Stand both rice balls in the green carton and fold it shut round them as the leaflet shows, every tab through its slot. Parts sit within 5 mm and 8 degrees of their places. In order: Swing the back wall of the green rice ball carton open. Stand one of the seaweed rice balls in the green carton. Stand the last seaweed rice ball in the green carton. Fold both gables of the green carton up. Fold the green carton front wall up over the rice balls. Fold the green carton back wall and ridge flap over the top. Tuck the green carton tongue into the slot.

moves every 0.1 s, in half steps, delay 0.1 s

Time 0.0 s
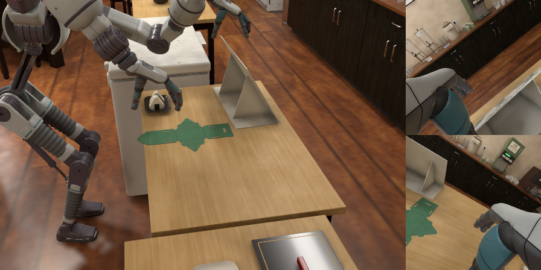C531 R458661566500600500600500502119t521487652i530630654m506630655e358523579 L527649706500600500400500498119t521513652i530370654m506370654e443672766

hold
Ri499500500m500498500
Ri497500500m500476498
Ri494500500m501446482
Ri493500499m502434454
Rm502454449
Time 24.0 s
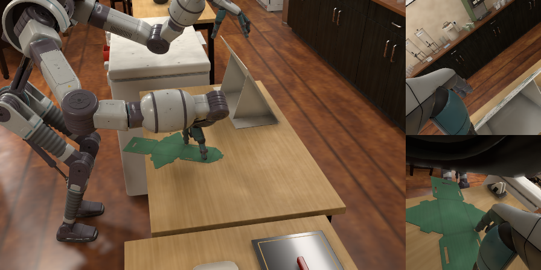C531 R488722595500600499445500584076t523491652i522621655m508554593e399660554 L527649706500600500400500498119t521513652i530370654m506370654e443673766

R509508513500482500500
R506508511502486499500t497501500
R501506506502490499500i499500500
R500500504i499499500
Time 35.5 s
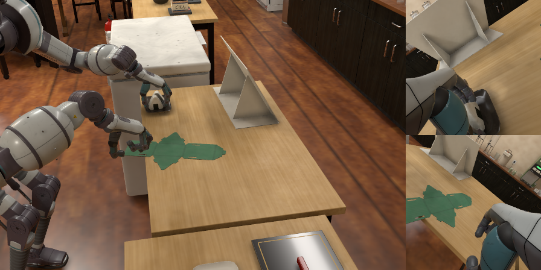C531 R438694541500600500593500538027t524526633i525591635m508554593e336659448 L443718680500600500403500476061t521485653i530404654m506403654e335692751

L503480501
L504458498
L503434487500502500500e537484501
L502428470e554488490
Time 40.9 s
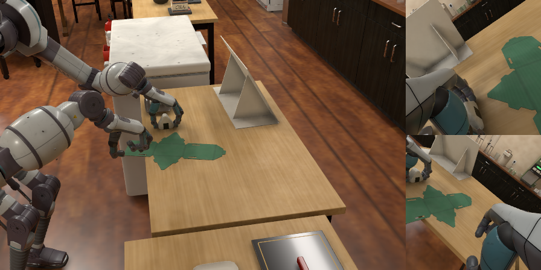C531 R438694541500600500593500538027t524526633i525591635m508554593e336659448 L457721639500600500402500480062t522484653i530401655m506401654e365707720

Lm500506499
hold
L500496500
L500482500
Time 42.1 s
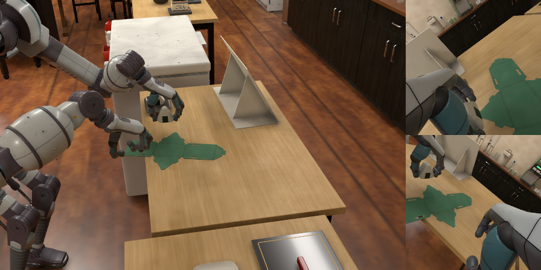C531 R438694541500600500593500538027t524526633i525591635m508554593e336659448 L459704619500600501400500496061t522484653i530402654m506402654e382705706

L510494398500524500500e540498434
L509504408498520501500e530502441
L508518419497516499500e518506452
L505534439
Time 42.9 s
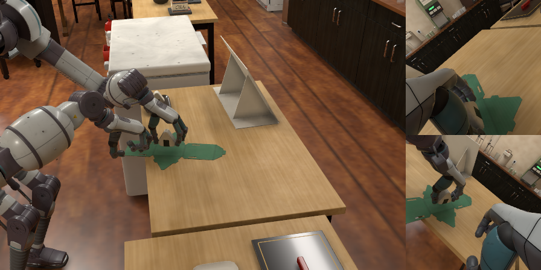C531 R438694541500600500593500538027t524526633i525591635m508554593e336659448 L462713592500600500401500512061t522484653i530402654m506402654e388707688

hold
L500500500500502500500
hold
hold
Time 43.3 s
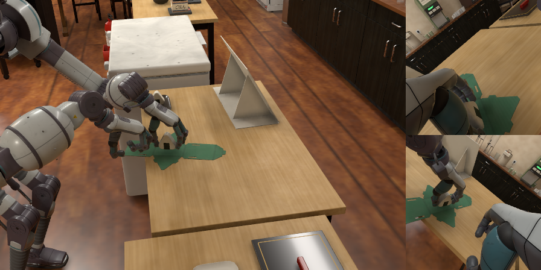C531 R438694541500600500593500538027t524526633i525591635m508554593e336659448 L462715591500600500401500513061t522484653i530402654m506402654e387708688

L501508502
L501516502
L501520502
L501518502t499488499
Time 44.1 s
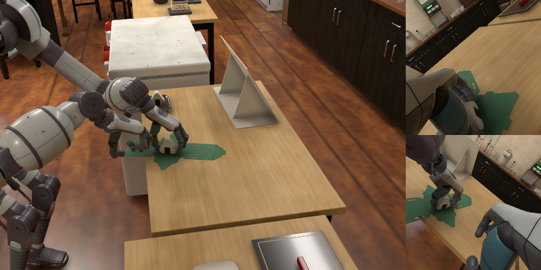C531 R438694541500600500593500538027t524526633i525591635m508554593e336659448 L462720591500600500401500513061t521484653i530402654m506402654e385710689

hold
Lt501491499i500506499m500504499
Lt500497500i500502500m500501500
Lt500501500i500499500m500499500
hold
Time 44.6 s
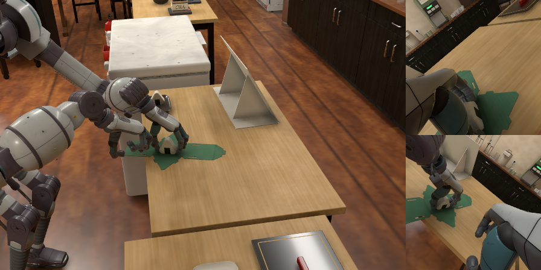C531 R438694541500600500593500538027t524526633i525591635m508554593e336659448 L462721591500600500401500513064t521485653i530401654m506401654e385710689

Li500499500m500499500
Lt500501500i500499500m500499500
Lt500502500i500497500m500497500
Lt500506500i500492500m500493500
Lt500509500i500490500m500490500
Lt500506500
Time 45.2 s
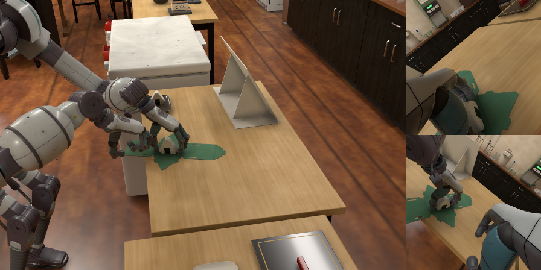C531 R438694541500600500593500538027t524526633i525591635m508554593e336659448 L462721591500600500401500513078t521492653i530393655m506393654e385710689

hold
hold
L500496500
L500482500
L500462500
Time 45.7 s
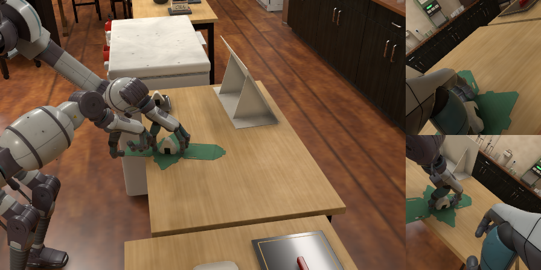C531 R438694541500600500593500538027t524526633i525591635m508554593e336659448 L462720591500600500401500513085t521494653i530390654m506389654e385710688

L498438501e527478495
L495422507e532472497
L493426535500498500500
L488448565500496500500
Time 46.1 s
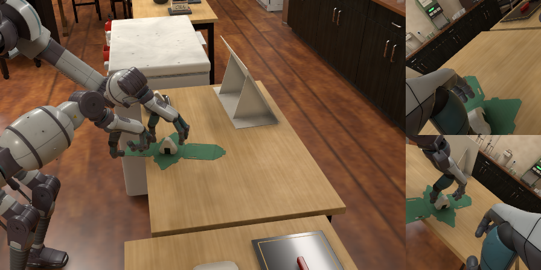C531 R438694541500600500593500538027t524526633i525591635m508554593e336659448 L462706593500600500401500513085t521494653i530390654m506389654e390705689

L484472591500494500500
L479490603501492502500
L481500607501492502500e458494589
L484500605501494502500e455488591
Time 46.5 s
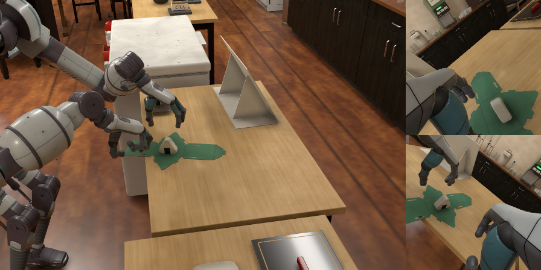C531 R438694541500600500592500538027t524526633i525591635m508554593e336659448 L458701609501600500400501509085t521494653i530390654m506389654e385705700

L484502608501494502500e449486592
L482504608500492500500e443484590
L483504610500492500500
L484502612501492502500
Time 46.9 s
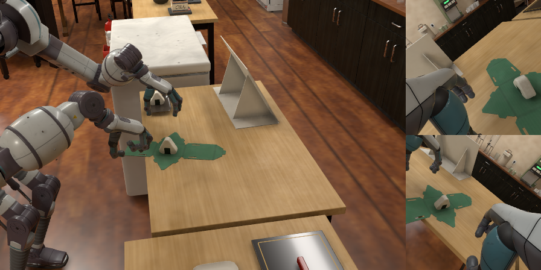C531 R438694541500600500593500538027t524526633i525591635m508554593e336659448 L454702635501600500400501503085t521494653i530390654m506389654e371701725

L483500610501492502500
L482498608501492502500
L481498607500494500500
L481500607500494500500e424448584
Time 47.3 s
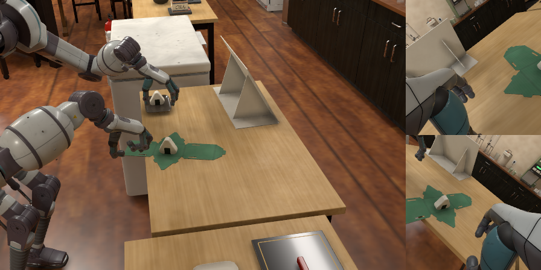C531 R438694541500600500593500538027t524526633i525591635m508554593e336659448 L450701656500600500400500498085t521494653i530390654m506389654e359696738

L482500608500492500500
L483498610501492502500
L482500604503494501500
L481502593502494499500
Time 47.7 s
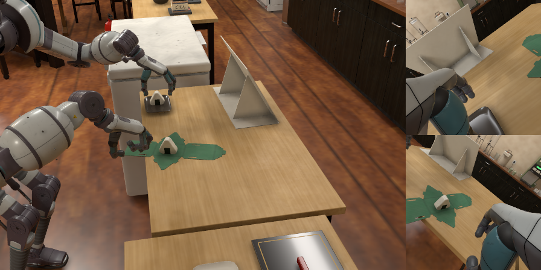C531 R438693541500600500593500538027t524526633i525591635m508554593e336659448 L446701682500600499400500493085t521494653i530390654m506389654e338681758

L484502569500494500500
L488502547
L496502522
L499500507
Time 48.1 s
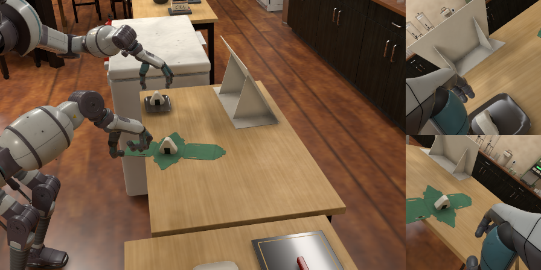C531 R438693541500600500593500538027t524526633i525591635m508554593e336659448 L442702695500600499401500490085t521494653i530390654m506389654e328677763

hold
L500500500
L499504498
L499516489
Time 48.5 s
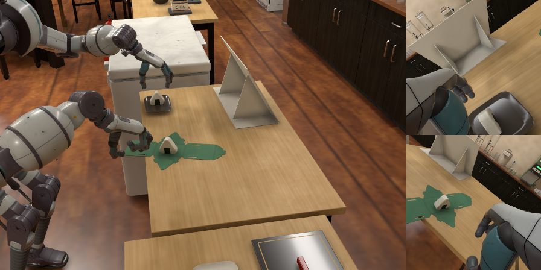C531 R438694541500600500593500538027t524526633i525591635m508554593e336659448 L442701695500600500401500490085t521494653i530390654m506389654e328677763

L502532481
L502544481
L501552484500498500500t500498500i500503500m500502500
L500550491t500495500i500505500m500505500
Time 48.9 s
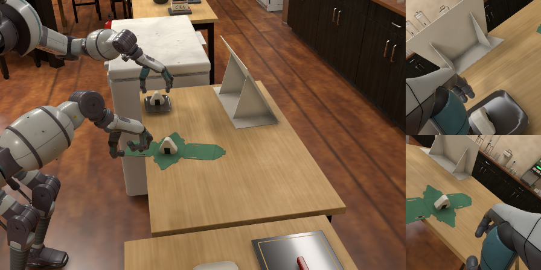C531 R438694541500600500593500538027t524526633i525591635m508554593e336659448 L443709692500600500401500490085t521494653i530390654m506389654e328682760

L499544498t501496500i500503500m500501500
L498536501t500499500m500501500
L500526500i500501500
Lt500496500i500504500m500502500
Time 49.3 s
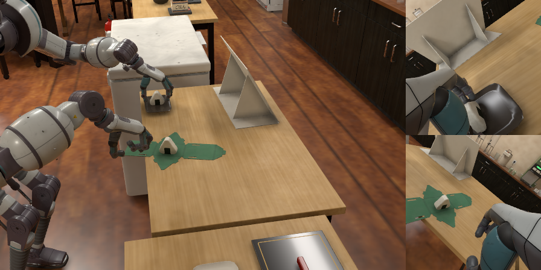C531 R438693541500600500593500538027t524526633i525591635m508554593e336659448 L442718691500600500401500489078t521491653i530393654m506392654e326685758

L500504500t500499500i500501500m500501500
Lt500498500i500502500m500501500
Lt500494500i500504500m500503500
Lt500490500i500507500m500504500
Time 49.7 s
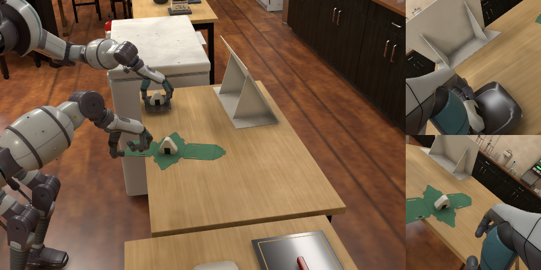C531 R438694541500600500593500538027t524526633i525591635m508554593e336659448 L442719691500600500401500489074t521489653i530396654m506393654e326685758

Lt501488499i500508500m500505500
Lt501489499i500508500m500506500
Li500509500
Lt500490499i499510499m500505499
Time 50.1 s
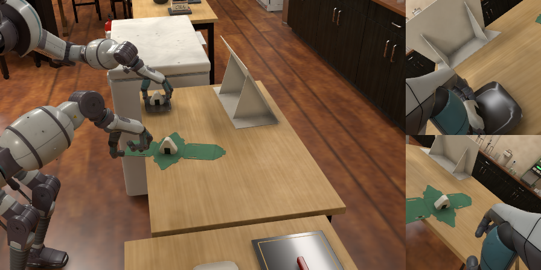C531 R438694541500600500593500538027t524526633i525591635m508554593e336659448 L443719691500600500401500489062t522482653i530400655m506399654e326685758

Lt500489499
hold
Lm500503500
L501490502
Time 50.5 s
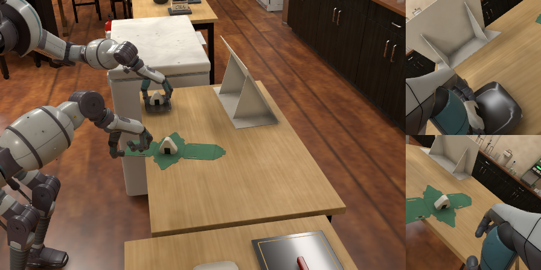C531 R438694541500600500593500538027t524526633i525591635m508554593e336659448 L443719691500600500401500489061t521483653i529402655m506400654e326685758

L503470501
L503446494
L505428484500502500500
L510436459500504500500
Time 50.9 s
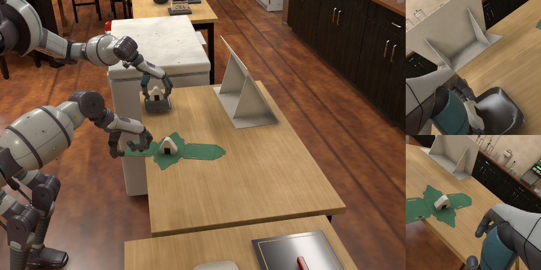C531 R438693541500600500593500538027t524526633i525591635m508554593e336659448 L443709690500600500401500489061t521483653i529402655m506400654e330682759

L519464427500506500500
L525486404501508502500
L527494396501510502500
L525496392500510500500
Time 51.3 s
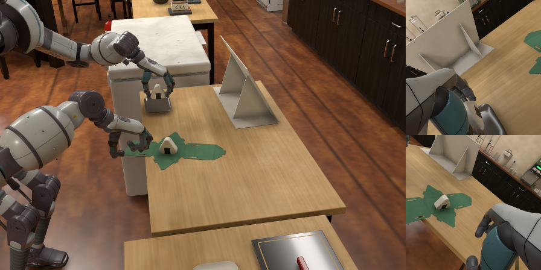C531 R438694541500600500593500538027t524526633i525591635m508554593e336659448 L448704672500600500400500495061t521483653i529402654m506400654e348688750

L524496389499510498500
L524494389499508498500
L524496389500508500500
L524496389498510501500
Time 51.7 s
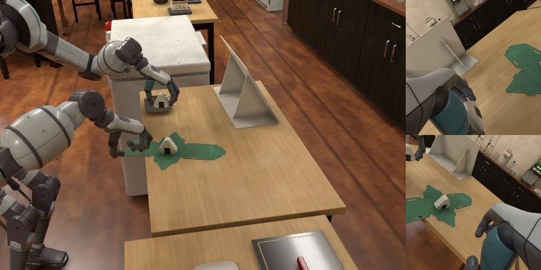C531 R438693541500600500593500538027t524526633i525591635m508554593e336659448 L453703651500600500400500500061t521483653i529402654m506400654e361696737

L524494389498510501500
L522492390499510498500
L520496391499510498500
L519502393499508498500e553508419
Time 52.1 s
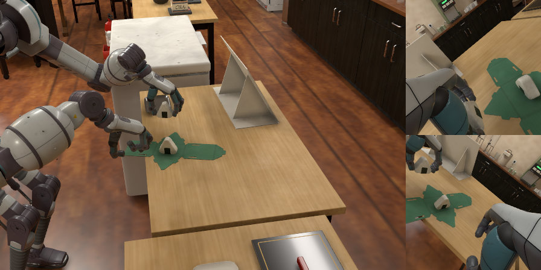C531 R438694541500600500593500538027t524526633i525591635m508554593e336659448 L458702628500600500400500508061t521483653i529402654m506400654e376702718

L518508400500508500500
L518522412500508500500
L512540433
L509550452
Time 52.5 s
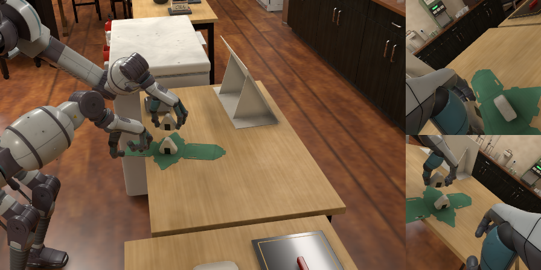C531 R438694541500600500593500538027t524526633i525591635m508554593e336659448 L462707606499600501401499513061t521483653i529402654m506400654e386705699

L508548471
L505536484
L503518494
L499506498
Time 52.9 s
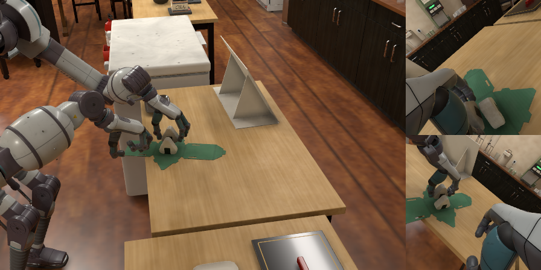C531 R438694541500600500593500538027t524526633i525591635m508554593e336659448 L464714601499600501401499513061t521483653i529402654m506400654e385707696

hold
hold
L500508500
L500518500
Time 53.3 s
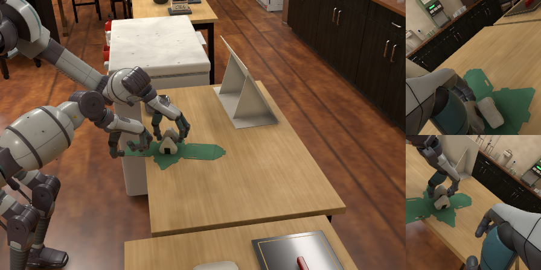C531 R438693541500600500593500538027t524526633i525591635m508554593e336659448 L464715601500600500401500513061t521483653i529402654m506400654e384708696

L500522500
L500518500
L500516500
L503514501
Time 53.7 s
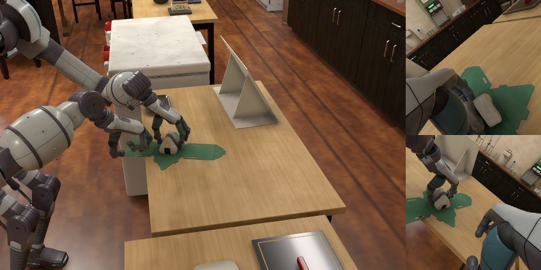C531 R438694541500600500593500538027t524526633i525591635m508554593e336659448 L464719601500600500401500513061t521483653i529402654m506400654e383709696

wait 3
L500502500t501491500i500506500m500502500
Lt500497500i500502500m500501500
Lt500501500i500499500m500499500
hold
Lt500501500i500499500m500499500
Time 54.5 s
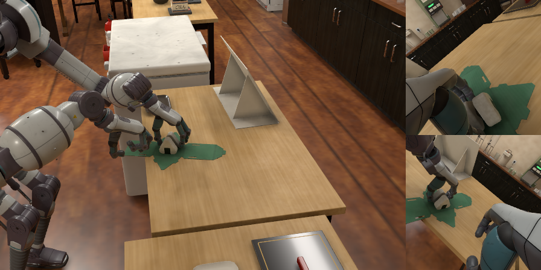C531 R438694541500600500593500538027t524526633i525591635m508554593e336659448 L464720601500600500401500513064t521484653i529400655m506399654e382709696

Lm500499500
Lt500503500i500497500m500497500
Lt500507500i500493500m500494500
Lt501511500i500490500m500491500
Lt501507500i500493500
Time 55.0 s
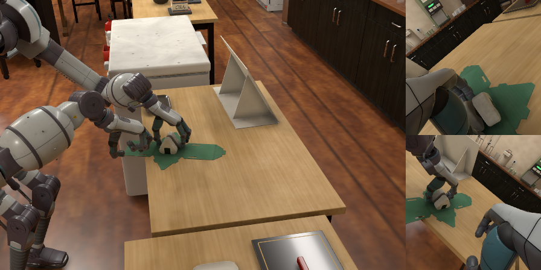C531 R438694541500600500593500538027t524526633i525591635m508554593e336659448 L464720601500600500401500513079t521491654i530393655m506393654e382709696

Lm500497500
hold
L500498500
L498484501
L498468501e514488502
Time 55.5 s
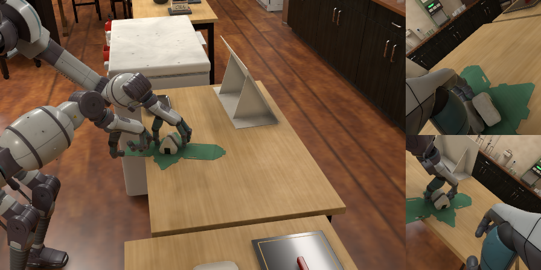C531 R438694541500600500593500538027t524526633i525591635m508554593e336659448 L464719601500600500401500513085t522495653i530390655m506390654e382709696

L500448500e523482497
R499500503t500502500i500498500 L504434500e531478491
R494502510500506500500t500501500i500499500 L520430494499500498500e540474482
R489504522499512498500t501504499i501496499m500500499 L539438489
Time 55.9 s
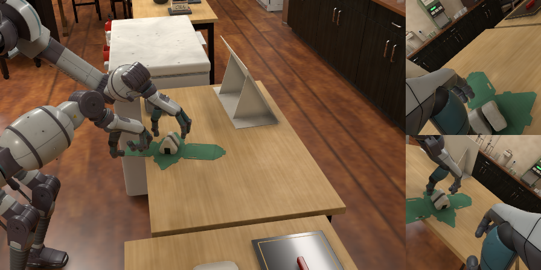C531 R438693541500600500593500537025t524527633i525590635m508554593e336659448 L464708601500600500401500513085t522495653i530390655m506390654e386706695

R482506539500520496500t500501500i500499500m500500501 L568462483499500498500
R475508551501528493500t500501500i500498500m500500501 L587486477
R468510559501532493500t500505499i500494499m500500497 L594504476500500496500
R468510564499534494500t500499500i500499500m500500499 L590512478
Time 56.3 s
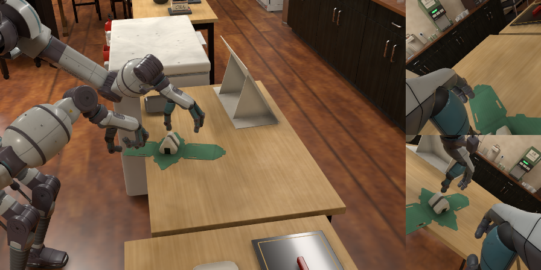C531 R432695552504600500598496518020t524530633i525586635m508554592e340666453 L482702597502600500401502513085t522495653i530390655m506390654e398699686

R469512566499534494500t500500501m500500501 L573536485e514490479
R471514569498534492500t500498501m500500502 L554556490e500502491
R472516568498534492500 L531556495e492510497
R476518571499534494500 L517538498
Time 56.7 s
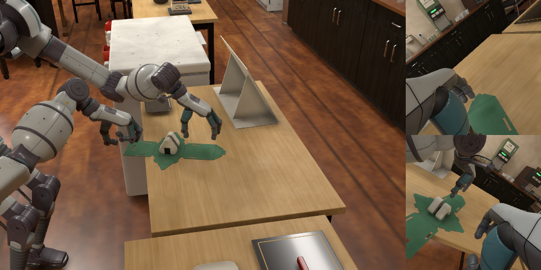C531 R427697564509600499600491496021t524529634i525587635m508554593e347676462 L494710595502600500401502513085t522495653i530390655m506390654e400698683

R481522577498526496500e561560588 L508518498
R486528586498514496500e559552589 L502508499
R493534591497506499500e554546587
R500542592e547544586 L498502501499500498500
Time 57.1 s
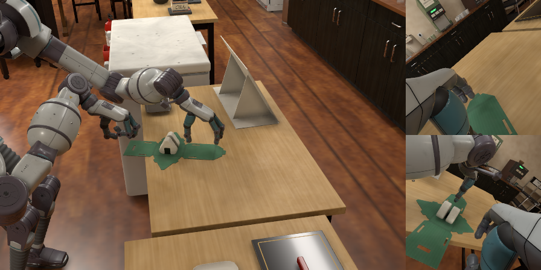C531 R423704583512599498597488480021t524529633i525587635m508554593e361692484 L495713594503600500401503513085t522495653i530390655m506390654e399699682

R509540588e539534579
R509538579e530530570
R508528559e520522552
R504520538e512514532
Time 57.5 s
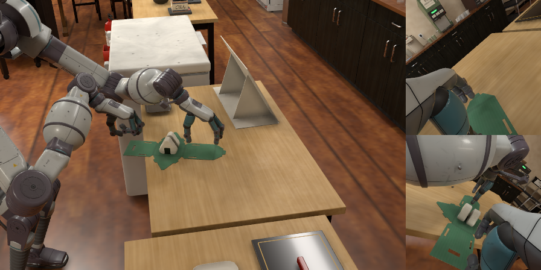C531 R425711599511599497597488480021t524529633i525587635m508554593e368698500 L495713594504600499401504513085t522495653i530390655m506390654e399699683

R500508518
hold
hold
hold
